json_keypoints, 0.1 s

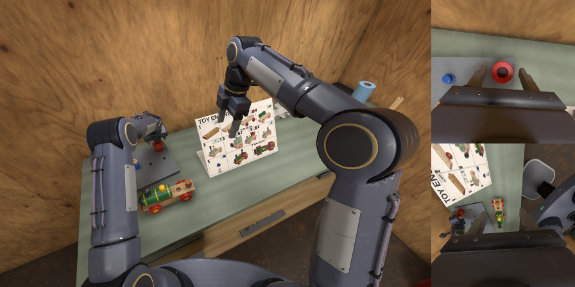R 496 12 390, -8 15 -99, -87 -49 0, 72. L 703 381 89, 40 25 -88, 53 -85 0, 72. Base. Camera 54 8 770, 69 6 -72, 9 -100 0
{"right": {"points": [505.9, -6.4, 507.9, 536.4, 34.3, 389.8, 456.1, -11.0, 389.5]}, "left": {"points": [655.7, 350.9, 195.1, 727.5, 341.5, 88.9, 679.2, 419.6, 89.0]}, "base": [0.0, 0.0, 0.000]}

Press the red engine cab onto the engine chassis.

{"right": {"points": [506.0, -6.2, 507.8, 536.5, 34.4, 389.7, 456.2, -10.9, 389.4]}, "left": {"points": [654.7, 351.4, 176.8, 726.6, 342.0, 70.7, 678.3, 420.1, 70.8]}, "base": [0.1, 0.0, 0.000]}
